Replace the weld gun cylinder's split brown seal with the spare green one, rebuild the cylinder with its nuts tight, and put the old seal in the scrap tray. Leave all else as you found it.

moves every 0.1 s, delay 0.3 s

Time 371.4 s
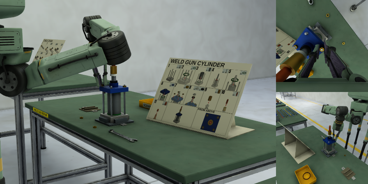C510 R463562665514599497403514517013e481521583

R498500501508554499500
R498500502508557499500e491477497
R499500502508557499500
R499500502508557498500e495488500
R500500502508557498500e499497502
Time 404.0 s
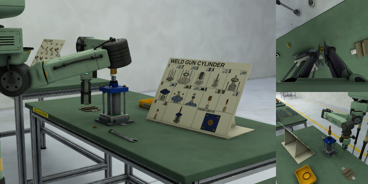C510 R445582679498600492483508598013e481526601

R537463501
R541470497498500499500
R541479494
R530492492
R517501492e500497491
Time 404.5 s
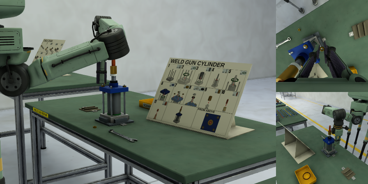C510 R463560680497599488483511598013e479518600

R508503495e499495494
Re499496497
hold
hold
hold
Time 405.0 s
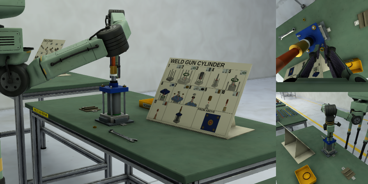C510 R476555677498599487483513598013e479515597

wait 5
R498508498501500500500
R497515497502500500500
R498516498502500500500
R499510499
R499505500
